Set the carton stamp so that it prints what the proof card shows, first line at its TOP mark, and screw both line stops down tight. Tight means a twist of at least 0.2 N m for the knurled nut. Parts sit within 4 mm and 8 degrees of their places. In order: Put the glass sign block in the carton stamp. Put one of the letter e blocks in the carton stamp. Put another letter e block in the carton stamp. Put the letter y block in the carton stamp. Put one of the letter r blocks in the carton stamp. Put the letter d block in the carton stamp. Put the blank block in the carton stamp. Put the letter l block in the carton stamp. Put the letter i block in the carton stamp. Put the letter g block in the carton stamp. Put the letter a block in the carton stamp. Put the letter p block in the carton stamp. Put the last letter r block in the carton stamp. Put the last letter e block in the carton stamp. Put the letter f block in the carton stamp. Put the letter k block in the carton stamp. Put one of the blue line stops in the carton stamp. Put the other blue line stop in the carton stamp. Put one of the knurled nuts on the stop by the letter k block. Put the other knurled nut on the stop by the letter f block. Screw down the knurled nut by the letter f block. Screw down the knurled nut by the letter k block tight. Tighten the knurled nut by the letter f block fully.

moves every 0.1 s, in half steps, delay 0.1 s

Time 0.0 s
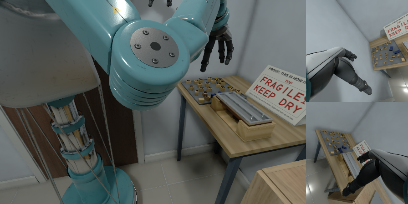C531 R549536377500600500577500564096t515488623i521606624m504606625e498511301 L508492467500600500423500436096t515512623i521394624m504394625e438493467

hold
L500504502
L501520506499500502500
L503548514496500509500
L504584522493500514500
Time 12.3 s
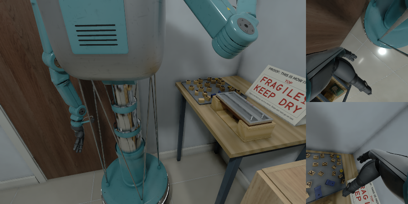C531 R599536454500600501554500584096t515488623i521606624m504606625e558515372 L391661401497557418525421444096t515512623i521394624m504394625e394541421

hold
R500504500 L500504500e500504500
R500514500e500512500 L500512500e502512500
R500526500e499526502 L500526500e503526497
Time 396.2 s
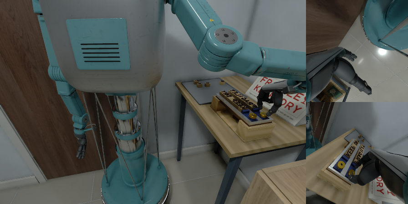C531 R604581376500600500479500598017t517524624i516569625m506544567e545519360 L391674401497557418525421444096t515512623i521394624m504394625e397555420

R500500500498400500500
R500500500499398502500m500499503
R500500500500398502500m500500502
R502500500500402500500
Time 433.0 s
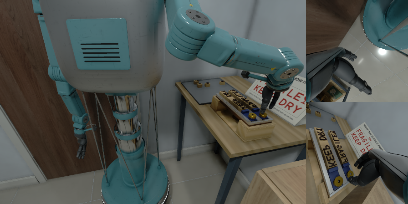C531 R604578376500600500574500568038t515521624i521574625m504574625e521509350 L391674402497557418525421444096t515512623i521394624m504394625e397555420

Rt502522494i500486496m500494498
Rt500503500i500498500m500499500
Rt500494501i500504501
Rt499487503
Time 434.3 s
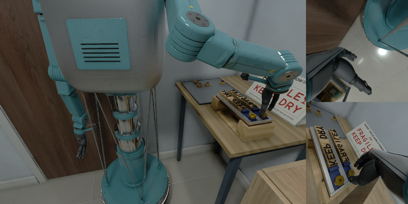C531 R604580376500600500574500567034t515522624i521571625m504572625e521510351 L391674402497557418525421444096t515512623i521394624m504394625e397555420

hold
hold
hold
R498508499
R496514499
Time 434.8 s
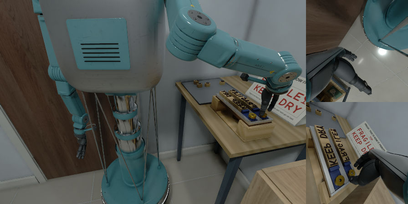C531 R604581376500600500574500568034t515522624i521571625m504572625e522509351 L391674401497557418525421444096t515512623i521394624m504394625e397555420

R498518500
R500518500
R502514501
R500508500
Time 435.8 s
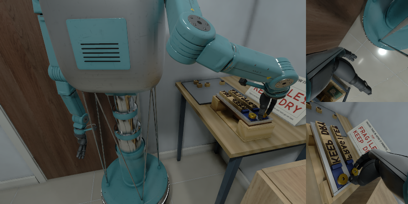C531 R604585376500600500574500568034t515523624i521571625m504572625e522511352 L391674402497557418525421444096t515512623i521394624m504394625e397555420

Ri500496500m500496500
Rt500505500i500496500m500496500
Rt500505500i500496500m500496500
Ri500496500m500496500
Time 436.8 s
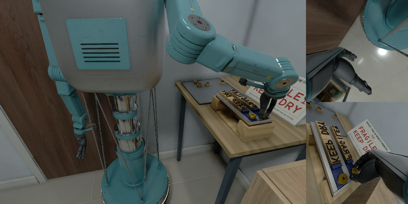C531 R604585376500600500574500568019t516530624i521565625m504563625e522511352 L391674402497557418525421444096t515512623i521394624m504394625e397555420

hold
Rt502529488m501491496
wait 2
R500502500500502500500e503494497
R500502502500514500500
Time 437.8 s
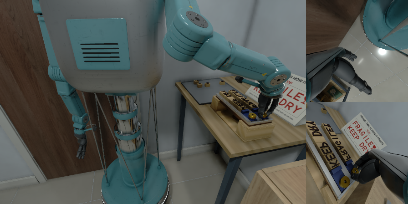C531 R604585376499600500586501552016t513532624i521562625m504563625e520509351 L391674402497557418525421444096t515512623i521394624m504394625e397555420

R502502500502534500500t507529488m500489496e486504503
R502502500500522500500 Le500500500
hold
Rt511529487i498483493
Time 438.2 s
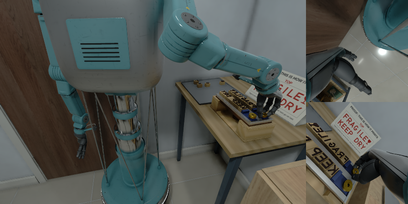C531 R604585376499600500594501534015t510532623i522561624m503563625e517510351 L391674402497557418525421444096t515512623i521394624m504394625e397555421

hold
hold
Rt512530487
hold
hold
Rt513530487
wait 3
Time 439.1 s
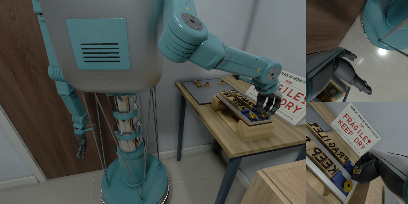C531 R604585377500600500594500535015t511532623i521561624m503563625e517510351 L391674402497557418525421444096t515512623i521394624m504394625e397555420

Rt513530487m501489495
hold
Rt514535484i499480492m501487495
Rt514538481i499478491m501486494
Rt514539480i500478490
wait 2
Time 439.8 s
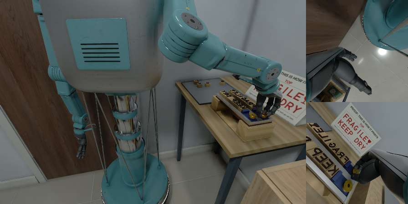C531 R604585377499600500594501535015t513532624i520561625m503563625e517510351 L391674402497557418525421444096t515512623i521394624m504394625e397555420

Ri493479490
R502500501502504500500m502484493
R502500501502522500500e491510506
R502500500500542500500e483524513 Le500500500
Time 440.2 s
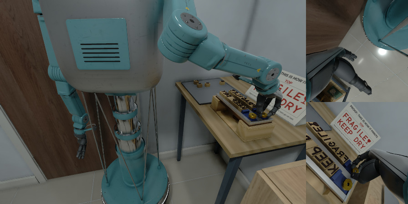C531 R604585376500600500594500534011t515534623i529555623m503563625e517510351 L391674402497557418525421444096t515512623i521394624m504394625e397555420

R502502500500552500500e480534518
R502502491498552500500t502532483i493484492m501478489e484534519 Le498500492
R497500488500534500500t494521488i493484492m500485494
R493500489498514500500t494520489
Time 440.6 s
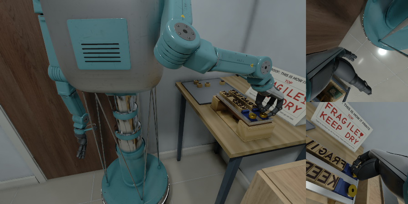C531 R605585377500600501600500502000t527550617i526554622m505561624e514516355 L391674402497557418525421444096t515512623i521394624m504394625e397555419

Rt495520489i497480491
Rt496520488i499480490m501486494
R492502486t497521488i499479490m501485494
R497502495t496521487i498478489m501484493e505492495
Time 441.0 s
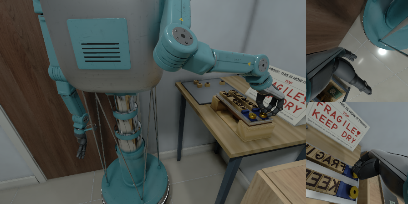C531 R605585377501600501600499497000t525551618i522554623m504560625e513518356 L391674402497557418525421444096t515512623i521394624m504394625e397555420

R502500501t496522487
R500494502e512486491
R498486499i499478489m500486493
R493478498500496502500t498522486i499477488m500487494e506466482
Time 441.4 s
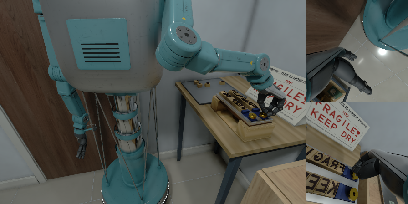C531 R606585377500600500600500496000t523552619i520554624m505556624e516516354 L392674402497557418525421444096t515512623i521394624m504394625e397555420

R493478498500490500500t498523486i499476488
R493486498
hold
Rt498524485i499474487
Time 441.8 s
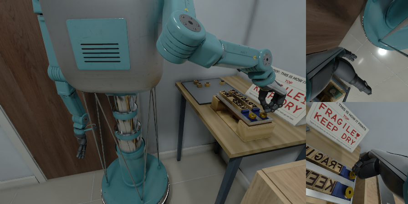C531 R605581377501600500600499500000t522552619i521555624m504544619e516511352 L391674402497557418525421444096t515512623i521394624m504394625e397555419

hold
R500500500500498502500t499523485
R500500500500490500500t497512493i500484492m500506503e503492497
R500500498500482500500t494489503i501502499m500518506e500494498
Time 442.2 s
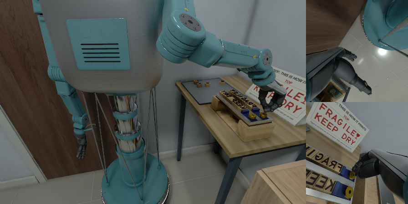C531 R605581377500600500600500501000t522552619i520555625m505543618e516510351 L391674402497557418525421444096t515512623i521394624m504394625e397555419

R497500497500474500500t493472505i501515500m500527506e496498499
R497500497500468500500t494471505i500516501m500521504e498500500 Le499500494
R497500497500464500500t497478503i500513501m500513502e500498500
R498500499500462500500e504498499 Le501498504
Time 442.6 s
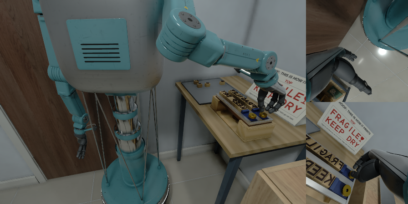C531 R605581377500600500598500519020t516532624i521566625m504567625e516510351 L391674401497557418525421444096t515512623i521394624m504394625e397555419

R498500499500460500500m500502500e508500498
R497500497500462500500e510500499 Le499500494
R497500497500466500500
R498500499500472500500
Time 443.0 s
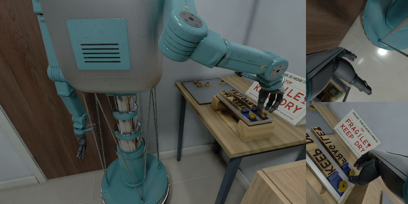C531 R604581376500600500589500545034t516522625i521571625m504571625e517509351 L391674401497557418525421444096t515512623i521394624m504394625e397555419

R500500500500480500500
R500500500500488500500
R500500500500494500500
hold
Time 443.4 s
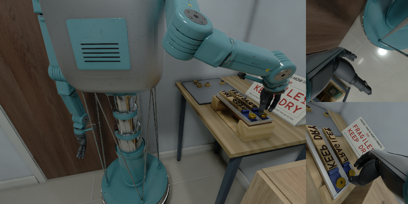C531 R604581376500600500581500559035t516522625i521571625m504571625e520508350 L391674401497557418525421444096t515512623i521394624m504394625e397555420

hold
R498506499503490497500
R497512497505482495500e505508503
R499518496505484497500
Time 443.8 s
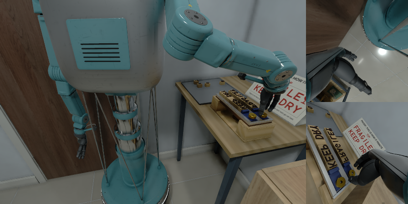C531 R604581376501600501579499562035t516522625i521571625m504571625e520509351 L391674402497557418525421444096t515512623i521394624m504394625e397555420

R500518498501492498500e511502501
R500516500 Le500500500
R500510500e508494498
R500508502 Le498500492
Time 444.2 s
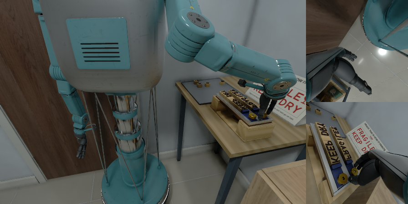C531 R604585375503600503574496567035t516522625i521571625m504571625e521510351 L391674402497557418525421444096t515512623i521394624m504394625e398555421

Rt500501500
hold
hold
hold
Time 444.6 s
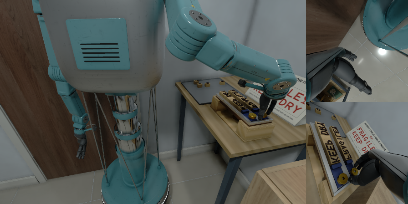C531 R604585375503600502574496567035t515521624i521571625m504571625e522509351 L391674401497557418525421444096t515512623i521394624m504394625e397555420

R499508502499498502500t500506500i500495500m500495500
R499506502495500505500t500505500e506504500
R500506502497500505500t500505500i500495500m500495500 Le500500500
Rt500506500i500495500m500495500
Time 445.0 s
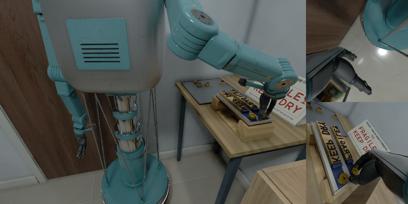C531 R604585375500600500574500568029t515523625i521567625m504567625e523509350 L391674402497557418525421444096t515512623i521394624m504394625e397555419

Ri500495500m500495500
Rt500506500i500494500m500495500
Rt500507500i500500499m500501500
Rm500501500
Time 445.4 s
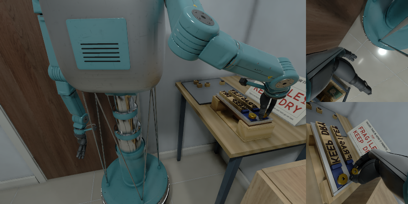C531 R604585376500600500574500568021t515528625i521564626m504563626e523509351 L391674402497557418525421444096t515512623i521394624m504394625e397555420

Rt500506498i500495499m500497499
Rt501515495i499486497m500492497
Rt503525491i499479494m500488496
Rt503528489i499479492m500488495
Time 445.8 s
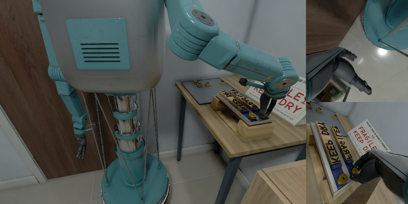C531 R604585376500600500574500568018t515530624i521563626m504563625e523509351 L391674402497557418525421444096t515512623i521394624m504394625e397555420

Rm501490496
Rt503528489m501490496
hold
hold
R500504498500512500500
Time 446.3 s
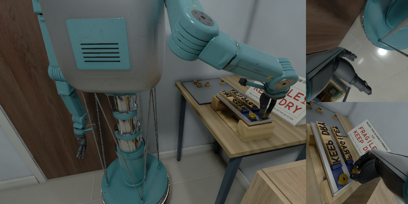C531 R604585376500600500574500568015t515531624i523561625m504562625e523509351 L391674402497557418525421444096t515512623i521394624m504394625e397555420

R501504496500524500500e484504502
R503504495500528500500
R502504493500530500500
R502504491500530500500
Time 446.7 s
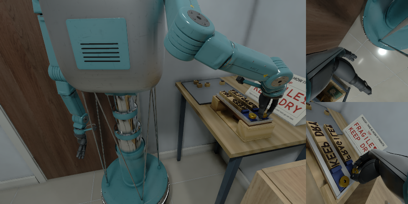C531 R604585376500600501583500556015t513531624i523560625m504562625e521509351 L391674402497557418525421444096t515512623i521394624m504394625e397555420

R502504491498528500500
R502504491498518500500
R502504491t508527489
R502504491500504500500
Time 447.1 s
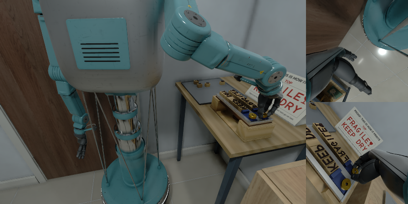C531 R604585376499600501590500543015t512531624i523561625m504562625e519509351 L391674402497557418525421444096t515512623i521394624m504394625e397555420

hold
hold
R500506492498526500500
R500506492498550500500t509527489m500489495e476522510
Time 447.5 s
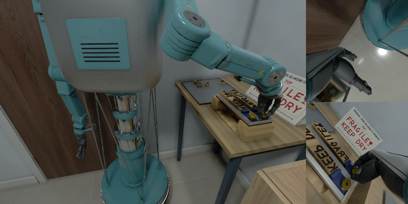C531 R604585376499600501591500540015t512531624i523561625m504562625e519509351 L391674402497557418525421444096t515512623i521394624m504394625e397555420

R500506492498560500500e473530517 Le500500498
R500506492498554500500t512527489e478532520
R499506490500536500500 Le501498506
Rt516527490i496482493
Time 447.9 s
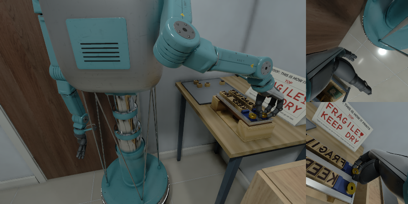C531 R604585376500600501600500505014t508532623i524560625m503562625e514514354 L391674402497557418525421444096t515512623i521394624m504394625e398555422

R499504490498506500500
hold
Rt518528489
Rt514521493i498486495m501491497e501496498
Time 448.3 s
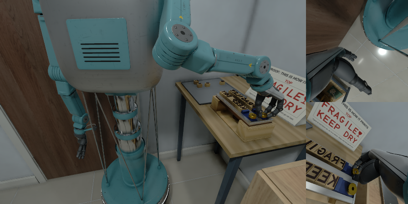C531 R604585376500600501600500503014t508532623i523560625m503562625e513516355 L391674402497557418525421444096t515512623i521394624m504394625e397555420

R500504492t505507498i499495498m500497499
R499504496t499500500i500501500m500501500e503494497
R500504498t499499500
Rt500498500i500502500m500502500
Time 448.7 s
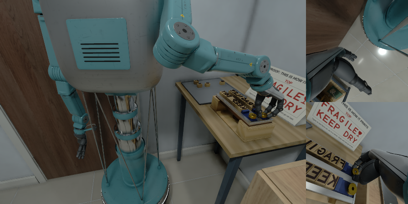C531 R604585376500600500600500502017t507530623i523561625m503563625e514515354 L391674402497557418525421444096t515512623i521394624m504394625e397555420

Rt501498500i500503500m500502500
Rt503494500i499507500m500506500
Rt506494501i498508501m501506501
Rt508494501i498508500m501506500
R500502498t508494501i498509500m501506500
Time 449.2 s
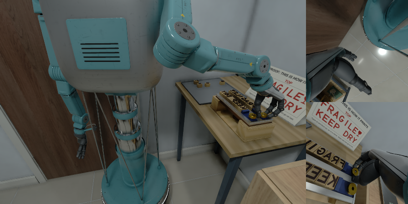C531 R604585376500600500600500501025t509526623i523565625m503568625e514515354 L391674402497557418525421444096t515512623i521394624m504394625e397555421

R502496500t507495501i498508500m501506500
R502490501t506496501i498506501m500502501e506484490
R500480500500496500500t501499500i500500501m500498500 Le499500494
R498474499500490500500t498502500i501497500e501472487
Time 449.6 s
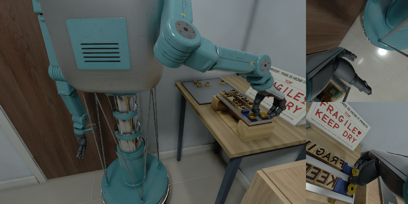C531 R604584376500600500600500501038t518521625i520574625m504574625e515513353 L391674402497557418525421444096t515512623i521394624m504394625e397555420

R496478499500478500500t497503500i501496500e492484494
R491486498500462500500m500499500e489492499
R486492495500446500500e492496500
R486494493500434500500i500499500e500496498
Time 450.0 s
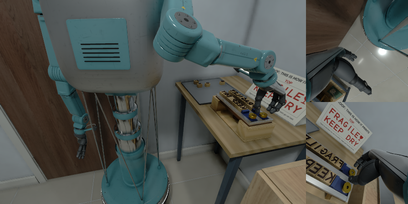C531 R603580376500600500598500518033t516523625i521571625m504571625e514509351 L391674401497557418525421444096t515512623i521394624m504394625e397555420

R484498494500426500500t499500500e514498497
R484500496500420500500 Le499500496
R485500498502416500500
R485500498502412500500e549512504
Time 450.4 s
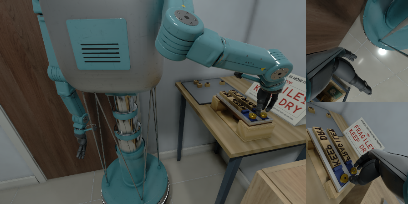C531 R600579374500600499577501564032t515523625i521570626m504571625e516509351 L391674401497557418525421444096t515512623i521394624m504394625e397555419

R484500496500410500500e552536516 Le500500500
R483502496500410500500e554550523
R481504497500410502500e557550529
R480504495499410502500e561536528
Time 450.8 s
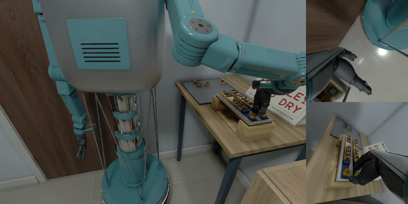C531 R596579374501600500522499598032t515523625i521570626m504571625e526515353 L391674401497557418525421444096t515512623i521394624m504394625e397555420

R484504496498412500500
R489504497498412500500
R493502496496410501500
R497502497498410500500
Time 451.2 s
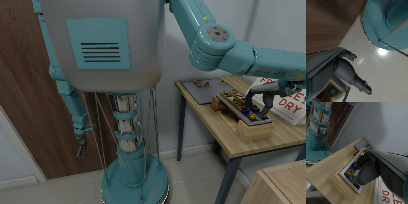C531 R593580373500600501458499591032t515523625i521570626m504571625e539518357 L391674402497557418525421444096t515512623i521394624m504394625e398555421

R501502498498412500500
R502500500499412502500
R502500501499420502500
R502500501500436500500
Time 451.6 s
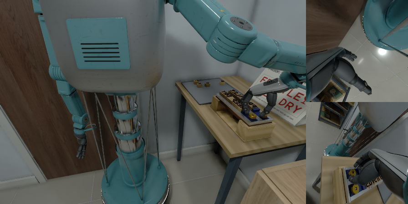C531 R593580372500600500411500546032t515523625i521570626m504571625e550513358 L391674402497557418525421444096t515512623i521394624m504394625e398555421

R500500502500458500500
R500500500500482500500
R500500500500496500500
hold
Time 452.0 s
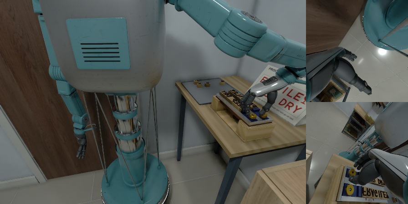C531 R593580373500600500401500515032t515523625i521570626m504571625e554510359 L391674402497557418525421444096t515512623i521394624m504394625e398555421

hold
R498506500
R498512500
R498516500
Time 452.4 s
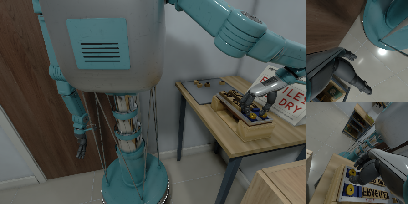C531 R593581373500600500401500515032t515523625i521570626m504571625e554511359 L391674402497557418525421444096t515512623i521394624m504394625e398555421

R500516500
R500512500
R500506500
R500504500
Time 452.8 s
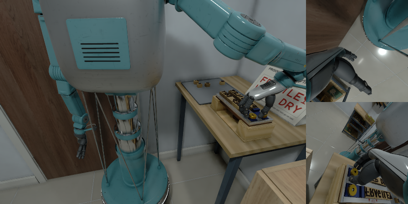C531 R592584373499600500401500515032t515523625i521570626m504571625e554512360 L391674402497557418525421444096t515512623i521394624m504394625e398555421

hold
hold
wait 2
Re507484494
Re513470493 Le498500490
